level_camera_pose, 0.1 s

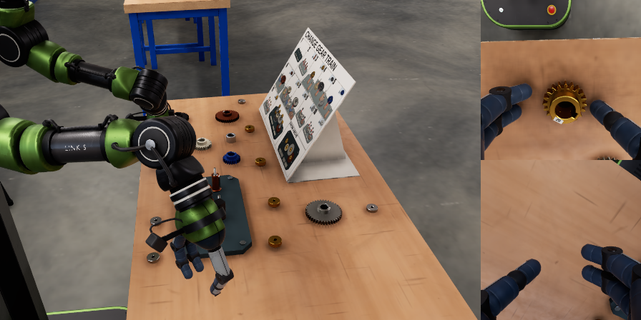R -71 571 551, 0 100 0, -67 0 74, 40, tips 0 -29 145, 12 28 147, -12 28 146. L -226 682 1116, 0 100 0, -1 0 100, 62, tips 0 38 145, 12 -37 146, -12 -46 145. Base. Camera 698, -1 53 85, 100 2 0
R482643388500600500433500574040t500500500i500500500m500500500 L443671529500600500499500600062t500500500i500500500m500500500 B500500500

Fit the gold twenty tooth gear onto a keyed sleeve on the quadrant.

L443670530500600500499500600058t500497500i500502500m500505501
